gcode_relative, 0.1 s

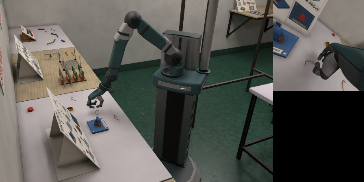R 356 -388 26, 2 5 -100, 53 -85 -3, 2, tips 17 35 106, 18 60 108, 7 43 74. Base. Camera 1541 435 916, -80 -37 -47, -42 91 2

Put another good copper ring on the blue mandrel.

G91 G1 X-1.9 Y-1.5 Z-2.5 A0.7 B-2.1 C-3.2 S2.1
